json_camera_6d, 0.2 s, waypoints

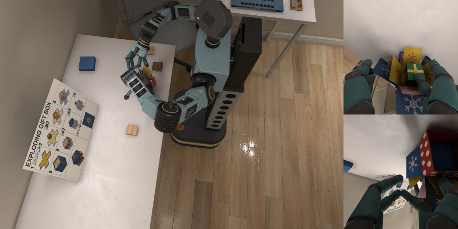R -215 -254 1388, -47 79 39, 80 57 -18, 61, tips 18 -2 129, 19 75 123, -19 6 129, -19 -6 129. L -163 -132 1359, 10 14 99, -81 -57 16, 112, tips 18 66 131, 19 -66 131, -19 -66 131, -19 40 137. Base. Camera 2118, 2 -37 -93
{"right": {"position": [-0.215, -0.254, 1.388], "rotation": [0.365, -0.233, 0.901, 0.804, 0.568, -0.179], "gripper": 0.061, "thumb": [0.018, -0.002, 0.129], "index": [0.019, 0.075, 0.123], "middle": [-0.019, 0.006, 0.129], "ring": [-0.019, -0.006, 0.129]}, "left": {"position": [-0.163, -0.132, 1.359], "rotation": [-0.582, 0.811, -0.060, -0.807, -0.568, 0.161], "gripper": 0.112, "thumb": [0.018, 0.066, 0.131], "index": [0.019, -0.066, 0.131], "middle": [-0.019, -0.066, 0.131], "ring": [-0.019, 0.040, 0.137]}, "base": [0.000, 0.000, 0.000]}

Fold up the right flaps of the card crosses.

{"right": {"position": [-0.220, -0.252, 1.385], "rotation": [0.387, -0.200, 0.900, 0.779, 0.594, -0.203], "gripper": 0.044, "thumb": [0.018, -0.002, 0.129], "index": [0.019, 0.058, 0.131], "middle": [-0.019, 0.000, 0.126], "ring": [-0.019, -0.002, 0.127]}, "left": {"position": [-0.156, -0.134, 1.363], "rotation": [-0.610, 0.790, -0.063, -0.781, -0.587, 0.212], "gripper": 0.112, "thumb": [0.018, 0.066, 0.131], "index": [0.019, -0.066, 0.131], "middle": [-0.019, -0.066, 0.131], "ring": [-0.019, 0.028, 0.137]}, "base": [0.000, 0.000, 0.000]}
